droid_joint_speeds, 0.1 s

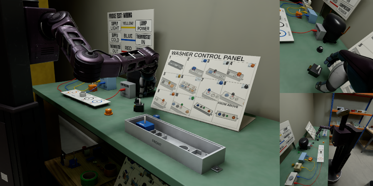R joints -53 50 55 112 93 -69 -31, 257 -423 89, -10 15 -98, 94 34 -4, 50, tips 13 8 104, 20 71 106, 5 71 105, -8 34 55, -18 32 50. Torso joints 709. Base. Camera -641 -969 380, 82 51 -26, 53 -85 0

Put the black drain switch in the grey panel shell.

[0.14, 0.18, -0.33, -0.05, -0.03, 0.10, -0.13, 0.38, 0.000, 0.000, 0.000, 0.000, 0.000, 0.000, 0.000, 0.000, 0.000, 0.000, 0.000, 0.000, 0.000, 0.000, 0.000, 0.000, 0.000, 0.000, 0.00]
